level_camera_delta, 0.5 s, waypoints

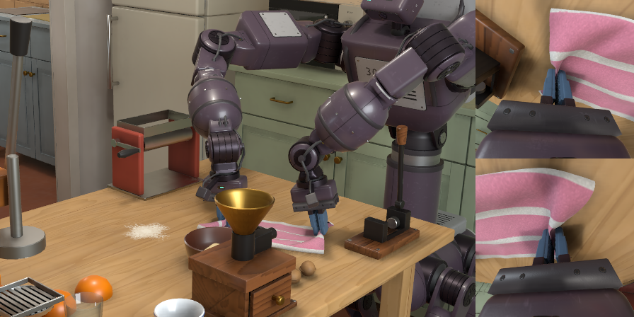R -6 668 1701, 7 100 -2, -95 7 30, 7. L 206 654 1627, 22 97 -9, -93 24 29, 5. Camera 682, 1 29 96, 100 -3 0

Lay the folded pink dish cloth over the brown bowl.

R502492500501500500498 L500494500500500500502
